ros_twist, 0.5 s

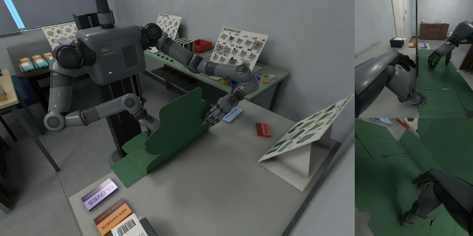R 426 -30 818, 2 0 -100, 90 43 2, 92, tips 17 -8 123, 29 101 125, 6 101 125, -17 101 121. L 564 188 925, -53 -34 -78, -39 91 -13, 79, tips 17 1 123, 28 -93 125, 6 -95 124, -17 -95 121. Base. Camera 1012 -361 1458, -62 48 -62, 64 77 -4

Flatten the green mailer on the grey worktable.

right_twist: {linear: {x: 0.000, y: 0.000, z: 0.000}, angular: {x: 0.00, y: 0.00, z: 0.00}}
right_gripper: {position: 0.092}
right_thumb: {thumb_x: 0.000, thumb_y: 0.000, thumb_z: 0.000}
right_index: {index_x: 0.000, index_y: 0.000, index_z: 0.000}
right_middle: {middle_x: 0.000, middle_y: 0.000, middle_z: 0.000}
right_ring: {ring_x: 0.000, ring_y: 0.000, ring_z: 0.000}
left_twist: {linear: {x: -0.018, y: -0.043, z: -0.023}, angular: {x: 0.13, y: -0.50, z: -0.47}}
left_gripper: {position: 0.079}
left_thumb: {thumb_x: 0.000, thumb_y: 0.000, thumb_z: 0.000}
left_index: {index_x: -0.001, index_y: -0.002, index_z: -0.001}
left_middle: {middle_x: 0.000, middle_y: 0.000, middle_z: 0.000}
left_ring: {ring_x: 0.000, ring_y: 0.000, ring_z: 0.000}
cmd_vel: {linear: {x: 0.000, y: 0.000}, angular: {z: 0.000}}
